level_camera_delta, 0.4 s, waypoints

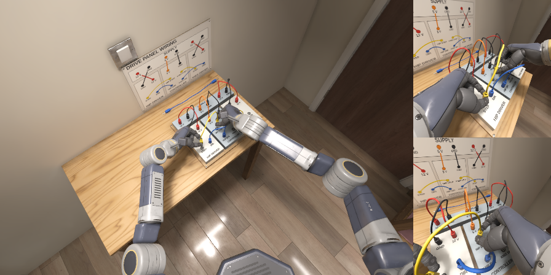R 19 852 511, -56 83 6, 10 0 99, 1, tips 15 35 124, 16 57 126, 7 45 64, -10 43 57, -22 42 52. L -55 852 418, 66 75 5, 7 0 -100, 0, tips 15 -36 124, 16 -58 126, 6 -45 62, -10 -43 56, -22 -42 51. Base. Camera 957, -3 89 45, 100 3 0

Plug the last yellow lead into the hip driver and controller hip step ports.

R500515500500501501499t501508498i501491498m500500500r500500500l500500500 L500514500500501500499t501492498i501507498m500500500r500500500l501501501 B500500500
